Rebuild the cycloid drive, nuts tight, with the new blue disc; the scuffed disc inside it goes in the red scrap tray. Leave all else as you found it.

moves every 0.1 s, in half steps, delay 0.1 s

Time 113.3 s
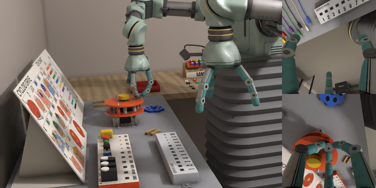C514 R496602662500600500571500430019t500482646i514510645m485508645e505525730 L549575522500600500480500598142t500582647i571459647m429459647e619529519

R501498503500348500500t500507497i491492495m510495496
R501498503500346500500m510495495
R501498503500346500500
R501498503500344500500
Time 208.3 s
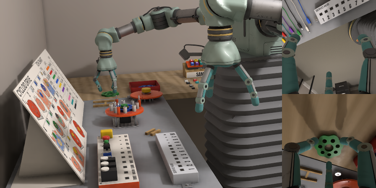C514 R459620773500600500600500500075t500462647i533519647m447531646e527541777 L549575522500600500480500598142t500582647i571459647m429459647e619529519

hold
hold
hold
Rt500505499i496498500m504498500
Rt500506499i491495500m511494500
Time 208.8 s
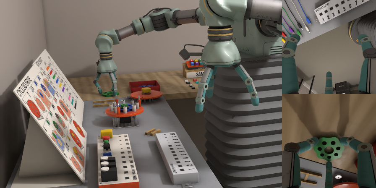C514 R459622773500600500600500500075t500462647i533519647m447531646e526542777 L549575522500600500480500598142t500582647i571459647m429459647e619529519

Rt500506500i491495500m511494500
Rt500499500i500499500m511494500
Rt500500501i499499499m501499500
Rt500503499i495498498m505497500
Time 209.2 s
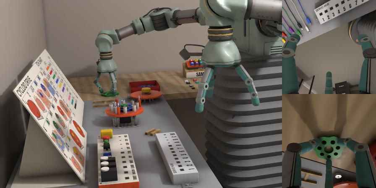C514 R459622773500600500600500500062t500468647i527515647m454526646e526542777 L549575522500600500480500598142t500582647i571459647m429459647e619529519

Rt500508498i490495497m508495500
Ri489494497m509495500
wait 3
R503492499
R503484499
